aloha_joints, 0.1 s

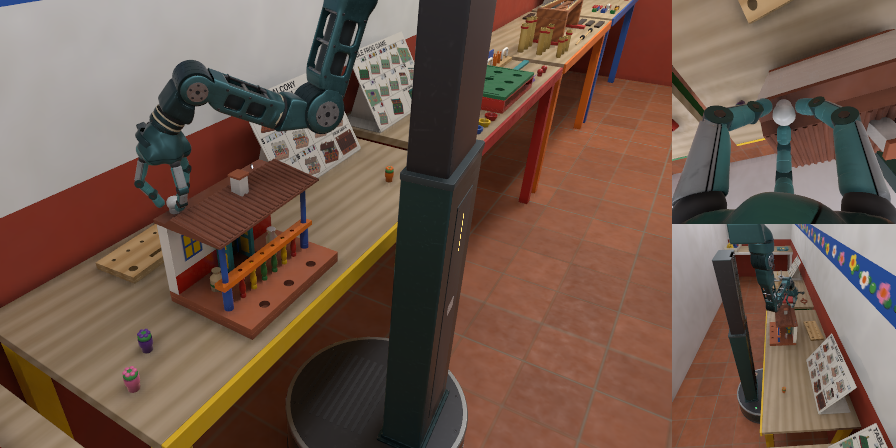R joints -56 11 106 -13 -79 -163, 329 332 239, 0 -1 -100, -80 -60 0, 33, tips 0 -25 152, 21 12 153, -21 12 153. Torso joints 836. Base. Camera -396 1035 774, 39 -76 -53, -89 -46 0
[-0.985, 0.193, 1.853, -0.219, -1.386, -2.840, 0.22, 0.000, -0.025, 0.152, 0.021, 0.012, 0.153, -0.021, 0.012, 0.153, 0.836, 0.000, 0.000, 0.000]

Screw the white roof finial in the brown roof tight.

[-0.987, 0.194, 1.850, -0.224, -1.385, -2.835, 0.21, 0.000, -0.023, 0.152, 0.019, 0.011, 0.153, -0.019, 0.011, 0.153, 0.836, 0.000, 0.000, 0.000]
